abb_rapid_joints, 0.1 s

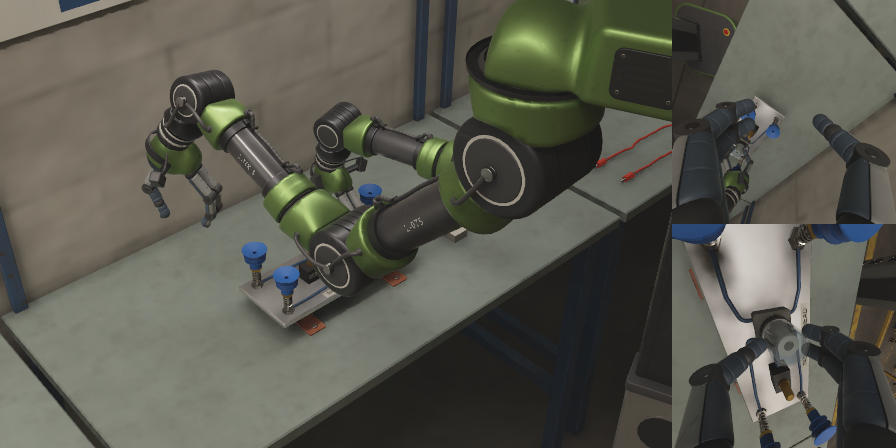R joints 8 20 69 -4 -71 -166, 570 -290 120, -34 14 -93, -86 34 37, 37, tips 0 -27 145, 12 28 146, -12 27 146. L joints -18 37 80 -16 -84 -155, 690 55 350, -7 -1 -100, 98 17 -7, 64, tips 0 41 145, 12 -40 146, -12 -40 146. Torso joints 795. Base. Camera -142 1070 1284, 38 -70 -60, -89 -46 -2
T_ROB_R: MoveAbsJ [8.5,20.3,68.8,-4.3,-71.2,-166.1], vmax, fine, tool0;
T_ROB_R: g_MoveTo 37.4;
T_ROB_R: Set_thumb [0.0,-27.3,144.6];
T_ROB_R: Set_index [11.5,27.7,146.4];
T_ROB_R: Set_middle [-11.5,26.6,146.3];
T_ROB_L: MoveAbsJ [-17.6,37.0,79.7,-15.9,-84.0,-155.3], vmax, fine, tool0;
T_ROB_L: g_MoveTo 63.8;
T_ROB_L: Set_thumb [0.0,41.2,145.4];
T_ROB_L: Set_index [11.5,-39.7,146.2];
T_ROB_L: Set_middle [-11.5,-39.7,146.3];
Set_torso [794.9];
Set_base [0.0,0.0,0.0];

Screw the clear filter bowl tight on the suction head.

T_ROB_R: MoveAbsJ [9.3,19.6,70.0,-11.0,-74.9,-142.2], vmax, fine, tool0;
T_ROB_R: g_MoveTo 22.7;
T_ROB_R: Set_thumb [0.0,-9.2,138.9];
T_ROB_R: Set_index [11.5,10.9,142.4];
T_ROB_R: Set_middle [-11.5,11.9,142.3];
T_ROB_L: MoveAbsJ [-17.6,36.9,79.9,-15.9,-84.0,-155.3], vmax, fine, tool0;
T_ROB_L: g_MoveTo 64.2;
T_ROB_L: Set_thumb [0.0,41.3,145.4];
T_ROB_L: Set_index [11.5,-40.1,146.2];
T_ROB_L: Set_middle [-11.5,-39.8,146.3];
Set_base [0.1,0.0,0.0];
